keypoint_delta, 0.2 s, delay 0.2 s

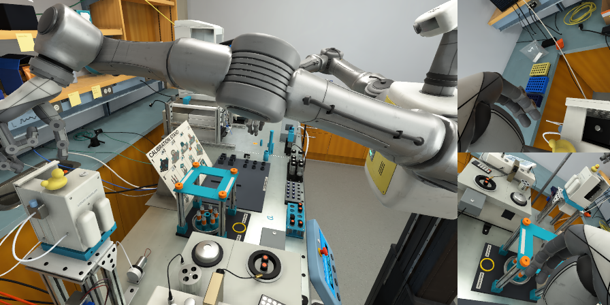R 129 373 927, 0 100 0, -58 0 -81, 39, tips 14 23 134, 26 79 135, 6 79 135, -11 44 71. L -349 231 403, 13 99 -11, 82 -5 57, 54, tips 13 -16 134, 25 -86 135, 7 -86 135, -11 -43 71. Base. Camera 731, 1 46 89, 100 -3 0

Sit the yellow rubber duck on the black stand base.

R499501501503499503498499495t500500500i500500500m500500500r500499500 L498503501501500500501500500t500499499i500500500m500500500r500499500 B500500500
